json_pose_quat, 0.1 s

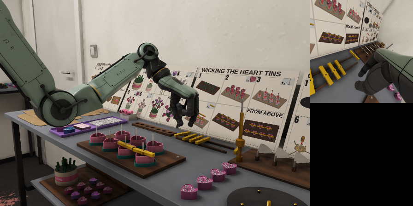R 664 -175 97, 2 -6 -100, 38 -92 6, 5, tips 19 39 149, 21 73 151, 8 52 89, -13 48 80. Base. Camera -26 -736 329, 68 71 -19, 72 -70 0
{"arm": {"position": [0.664, -0.175, 0.097], "rotation": [0.030, 0.981, 0.193, 0.006], "gripper": 0.005, "thumb": [0.019, 0.039, 0.149], "index": [0.021, 0.073, 0.151], "middle": [0.008, 0.052, 0.089], "ring": [-0.013, 0.048, 0.080]}, "base": [0.000, 0.000, 0.000]}

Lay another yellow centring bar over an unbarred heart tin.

{"arm": {"position": [0.694, -0.182, 0.088], "rotation": [0.030, 0.993, 0.118, 0.003], "middle": [0.008, 0.052, 0.090], "ring": [-0.013, 0.048, 0.079]}}
